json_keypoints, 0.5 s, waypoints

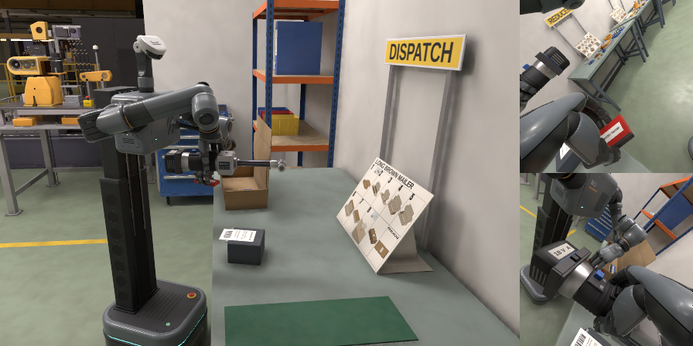R 508 -347 1166, -1 0 -100, -27 96 0, 43, tips 17 20 123, 27 79 124, 6 80 125, -16 88 121. L 397 -157 1044, 0 -1 -100, 11 99 -1, 40, tips 17 -15 124, 26 -72 125, 6 -72 125, -15 -72 120. Base. Camera 1031 -1382 1522, -30 90 -31, 95 32 1
{"right": {"points": [509.0, -346.9, 1286.3, 516.8, -376.9, 1166.1, 499.8, -316.1, 1166.4], "thumb": [17.1, 20.0, 123.4], "index": [26.5, 79.3, 124.5], "middle": [5.6, 79.7, 124.8], "ring": [-16.3, 88.3, 121.0]}, "left": {"points": [397.4, -156.0, 1163.7, 400.2, -127.3, 1043.4, 393.5, -186.8, 1043.9], "thumb": [16.9, -15.5, 123.7], "index": [25.8, -71.7, 124.7], "middle": [5.6, -71.9, 124.6], "ring": [-14.8, -71.5, 120.5]}, "base": [0.0, 0.0, 0.000]}

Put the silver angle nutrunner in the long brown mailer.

{"right": {"points": [504.6, -347.5, 1292.1, 511.0, -370.7, 1172.0, 498.2, -323.2, 1172.2], "thumb": [19.1, 50.4, 114.1], "index": [25.5, 62.3, 121.5], "middle": [5.6, 68.8, 122.3], "ring": [-16.4, 83.8, 121.0]}, "left": {"points": [394.4, -155.7, 1165.0, 397.1, -134.4, 1044.8, 391.6, -179.5, 1045.3], "thumb": [18.4, -33.3, 120.7], "index": [25.8, -62.8, 122.9], "middle": [5.6, -66.7, 123.5], "ring": [-14.8, -69.4, 119.8]}, "base": [-58.0, -7.3, 0.253]}
